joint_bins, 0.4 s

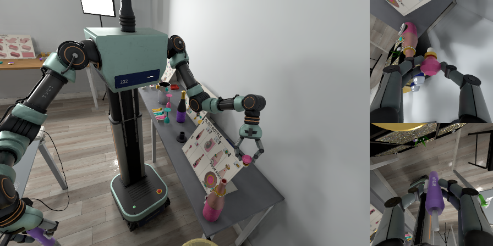R joints 19 47 86 49 -109 118, 465 -498 306, -6 6 -100, -50 -87 -2, 27, tips 0 -22 146, 12 21 147, -12 22 147. L joints 38 7 83 24 -97 -148, 671 215 376, 39 -29 -87, 85 49 22, 32, tips 0 25 145, 12 -22 146, -12 -27 146. Torso joints 884. Base. Camera 845 -344 899, -58 55 -60, 63 77 10

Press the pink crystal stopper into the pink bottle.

128 128 127 127 127 127 23 128 128 128 128 128 128 128 128 128 147 95 102 125 113 147 35 128 128 128 128 128 128 128 128 128 128 128 128 128
